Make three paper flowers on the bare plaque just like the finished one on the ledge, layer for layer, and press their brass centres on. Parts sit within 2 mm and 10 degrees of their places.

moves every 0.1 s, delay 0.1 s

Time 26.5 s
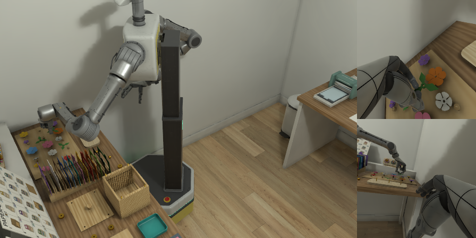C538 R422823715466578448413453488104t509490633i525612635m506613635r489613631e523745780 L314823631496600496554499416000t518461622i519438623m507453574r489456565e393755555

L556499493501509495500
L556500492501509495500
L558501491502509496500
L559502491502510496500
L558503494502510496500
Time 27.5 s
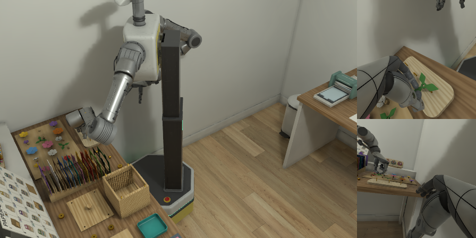C538 R422823715466578448413453488104t509490633i525612635m506613635r489613631e522745780 L365825624507600500526498404000t518461622i519438623m507452572r489455564e416742536

Lm500500501
Lr500501501
hold
hold
L500502499501501498500
L500504499502501496500
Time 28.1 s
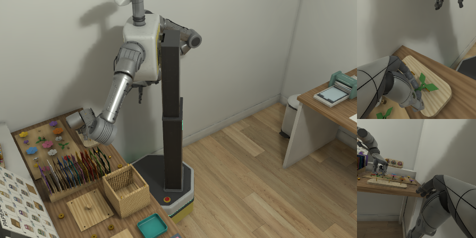C538 R422823715466578448413453488104t509490633i525612635m506613635r489613631e522745780 L365827624507600500526498404000t518461622i519438623m507452573r489456565e416743537

L500507499
L501509501
L501510501
L500510501
L500509501
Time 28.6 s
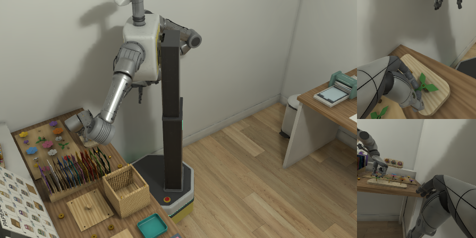C538 R422823715466578448413453488104t509490633i525612635m506613635r489613631e522745780 L365831624511599502525499403000t518461622i519438623m507452573r489456565e414744538

L501508500
L501505500
hold
hold
hold
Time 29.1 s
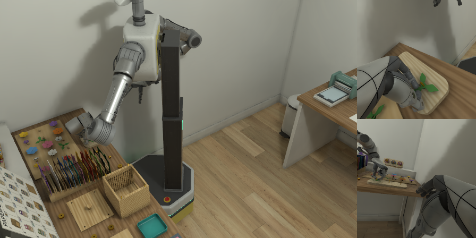C538 R422823715466578448413453488104t509490633i525612635m506613635r489613631e522745780 L365834624511599502525499403000t518461622i519438623m507452573r489456565e414746539

Lt500499500i500501500m500500501r500500501
Lt499504500i499496500m500500502r500500503
L500499501t499510500i499490500m500499504r500501505
Lt498511500i498488500m500499504r500501505
Lt499509500m500500502
Lt499504500m500500502
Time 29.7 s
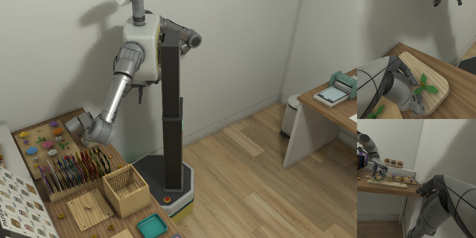C538 R422823715466578448413453488104t509490633i525612635m506613635r489613631e522745780 L365834624511599502525499403014t516470622i518428623m507452577r489457570e414746539

Lm500501503
hold
hold
L500500500
L500497500
L500491501
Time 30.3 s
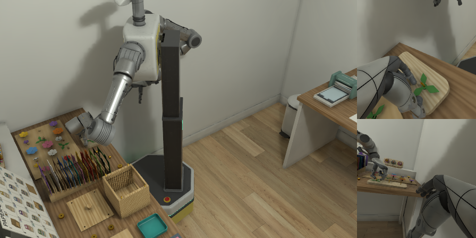C538 R422823715466578448413453488104t509490633i525612635m506613635r489613631e522745780 L365834624511599502525499403017t516473622i517426623m507453580r489457571e414746539

L495485501500498500500
L486481500499495501500
L472483499499492502500
L458488499499490502500
L448492499499488502500
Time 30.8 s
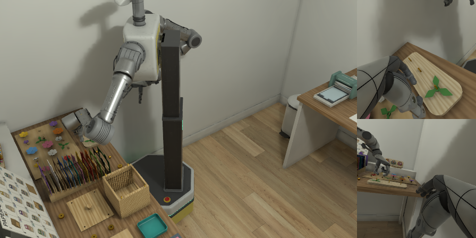C538 R422823715466578448413453488104t509490633i525612635m506613635r489613631e522745780 L357827624509600502533499406017t516473622i517426623m507453580r489457571e413744538

L444494499499488502500
L443496500499489503500
L443497501499489503500
L443498501499489503500
L442498502499488503500
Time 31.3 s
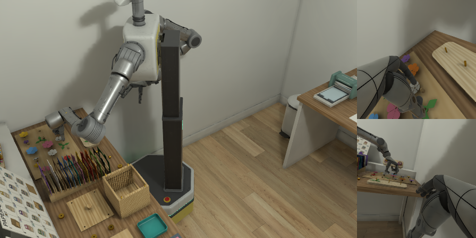C538 R422823715466578448413453488104t509490633i525612635m506613635r489613631e522745780 L328825623506600502551499414017t516473622i517426623m507453580r489457571e401748545

L442500501499488503500
L443502499498488503500
L447503498498489504500
L454503499498490504500
L468506500499492503500
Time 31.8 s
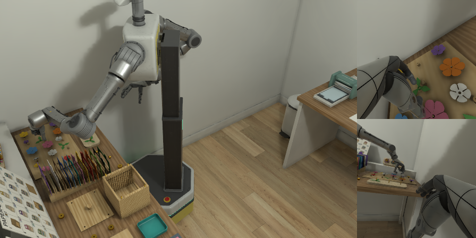C538 R422823715466578448413453488104t509490633i525612635m506613635r489613631e522745780 L299826623502600501567499426017t516473622i517426623m507453580r489457571e387753558

L484510501499495502500
L495511500
hold
L501501500
hold
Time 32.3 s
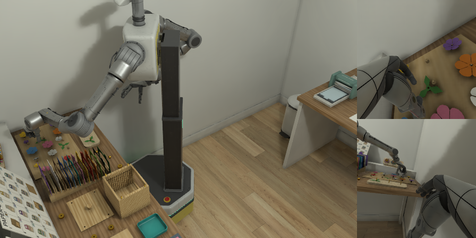C538 R422823715466578448413453488104t509490633i525612635m506613635r489613631e523745780 L292830623500600500572500430017t516473622i517426623m507453580r489457571e383756565

hold
L501504500t500497500i500503500
L501509500t500499500i500501500
L501511500500499500500t500496499i500503499m500500498r500500498
L500510501t500498500i500502500m499500500r500500501
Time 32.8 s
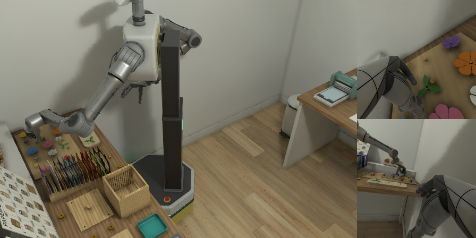C538 R422823715466578448413453488104t509490633i525612635m506613635r489613631e523745780 L292833623500600500572500430015t516471622i518427623m507453580r489457571e383757566

L500509500i500501500r500500501
L500508499t500497500i500503500m500500498r500499498
L500505500t500501500i500499500m500500501r500499500
Lt500498500i500502500m501500500r500500499
Lt500501500i500500501m500500502r500501502
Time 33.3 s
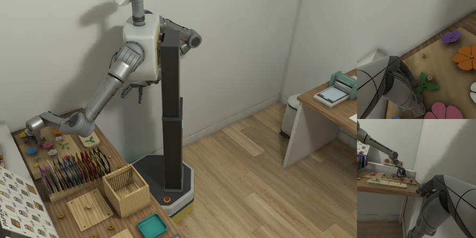C538 R422823715466578448413453488104t509490633i525612635m506613635r489613631e523745780 L292837623500600500572500431011t517469622i518430623m507453579r489456570e383759568

hold
Lt500499501r500500501
Lt500496501i500504501
Lt501496500
Lt501494500i500505500
L501500499t501494500i501506500
